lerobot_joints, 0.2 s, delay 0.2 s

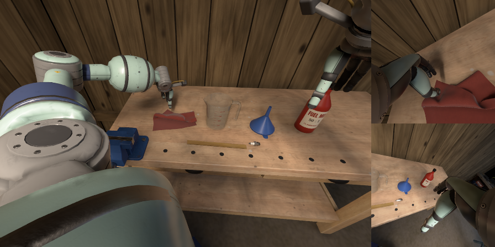R joints 115 5 -90 90 -102 90 -94, 524 101 366, 0 0 -100, 100 0 0, 96, tips 15 -12 123, 21 106 124, 4 106 125, -13 107 122. L joints 75 86 -93 93 49 -59 83, 479 641 74, 1 -1 -100, -53 -85 0, 39, tips 15 -19 124, 24 -73 126, 6 -74 125, -10 -40 66. Torso joints 483. Camera 103 64 554, 47 57 -68, 76 -65 -1
{"right_j1.pos": 115.4, "right_j2.pos": 4.6, "right_j3.pos": -89.6, "right_j4.pos": 90.4, "right_j5.pos": -102.3, "right_j6.pos": 89.6, "right_j7.pos": -94.1, "right_grip.pos": 100, "right_thumb_x.pos": 14.9, "right_thumb_y.pos": -12.0, "right_thumb_z.pos": 123.1, "right_index_x.pos": 21.1, "right_index_y.pos": 105.6, "right_index_z.pos": 124.2, "right_middle_x.pos": 3.9, "right_middle_y.pos": 106.3, "right_middle_z.pos": 125.3, "right_ring_x.pos": -12.6, "right_ring_y.pos": 106.7, "right_ring_z.pos": 121.6, "left_j1.pos": 74.6, "left_j2.pos": 85.8, "left_j3.pos": -93.4, "left_j4.pos": 92.7, "left_j5.pos": 48.8, "left_j6.pos": -59.1, "left_j7.pos": 83.0, "left_grip.pos": 41, "left_thumb_x.pos": 14.8, "left_thumb_y.pos": -19.4, "left_thumb_z.pos": 124.0, "left_index_x.pos": 23.6, "left_index_y.pos": -73.4, "left_index_z.pos": 125.6, "left_middle_x.pos": 6.4, "left_middle_y.pos": -74.0, "left_middle_z.pos": 125.0, "left_ring_x.pos": -9.8, "left_ring_y.pos": -40.1, "left_ring_z.pos": 65.7, "t1.pos": 482.8}

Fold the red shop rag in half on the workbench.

{"right_j1.pos": 115.5, "right_j2.pos": 4.6, "right_j3.pos": -89.6, "right_j4.pos": 90.4, "right_j5.pos": -102.3, "right_j6.pos": 89.6, "right_j7.pos": -94.1, "right_grip.pos": 100, "right_thumb_x.pos": 14.9, "right_thumb_y.pos": -12.0, "right_thumb_z.pos": 123.1, "right_index_x.pos": 21.1, "right_index_y.pos": 105.6, "right_index_z.pos": 124.3, "right_middle_x.pos": 3.9, "right_middle_y.pos": 106.3, "right_middle_z.pos": 125.3, "right_ring_x.pos": -12.6, "right_ring_y.pos": 106.7, "right_ring_z.pos": 121.6, "left_j1.pos": 71.8, "left_j2.pos": 85.4, "left_j3.pos": -94.2, "left_j4.pos": 84.8, "left_j5.pos": 50.9, "left_j6.pos": -50.4, "left_j7.pos": 75.2, "left_grip.pos": 41, "left_thumb_x.pos": 15.0, "left_thumb_y.pos": -19.5, "left_thumb_z.pos": 124.4, "left_index_x.pos": 23.6, "left_index_y.pos": -73.3, "left_index_z.pos": 125.6, "left_middle_x.pos": 6.2, "left_middle_y.pos": -73.6, "left_middle_z.pos": 125.6, "left_ring_x.pos": -9.8, "left_ring_y.pos": -39.9, "left_ring_z.pos": 65.8, "t1.pos": 482.8}
